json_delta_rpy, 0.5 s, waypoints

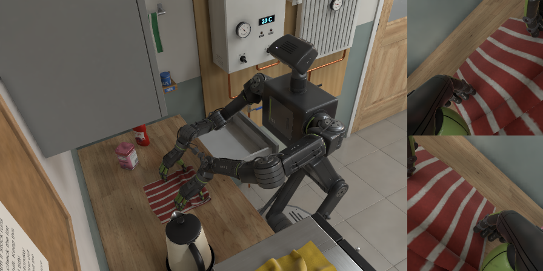R 556 -185 925, 2 1 -100, 100 7 2, 86, tips 15 -6 123, 21 95 125, 4 95 125, -13 95 122, -28 96 106. L 555 0 925, 2 0 -100, -99 17 -2, 91, tips 14 6 124, 21 -100 126, 4 -100 125, -13 -100 121, -28 -97 106. Base. Camera 802 875 2002, -29 -73 -62, -90 43 -9

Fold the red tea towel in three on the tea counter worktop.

{"right": {"position": {"x": -0.7, "y": -0.2, "z": 7.8}, "rotation": {"roll": 0.2, "pitch": -1.1, "yaw": 0.1}, "grip": 0.88, "thumb": {"thumb_x": 0.7, "thumb_y": 2.4, "thumb_z": 0.9}, "index": {"index_x": 0.1, "index_y": 0.2, "index_z": 0.0}, "middle": {"middle_x": 0.0, "middle_y": 0.5, "middle_z": 0.0}, "ring": {"ring_x": 0.0, "ring_y": 0.2, "ring_z": 0.0}, "little": {"little_x": 0.0, "little_y": 0.1, "little_z": 0.0}}, "left": {"position": {"x": 1.4, "y": 0.0, "z": 7.4}, "rotation": {"roll": -0.2, "pitch": -1.0, "yaw": 0.1}, "grip": 0.90, "thumb": {"thumb_x": 0.6, "thumb_y": -3.8, "thumb_z": 0.7}, "index": {"index_x": -0.1, "index_y": 0.7, "index_z": 0.0}, "middle": {"middle_x": 0.0, "middle_y": 0.3, "middle_z": 0.0}, "ring": {"ring_x": 0.1, "ring_y": 0.3, "ring_z": 0.2}, "little": {"little_x": -0.7, "little_y": -2.7, "little_z": -1.6}}}
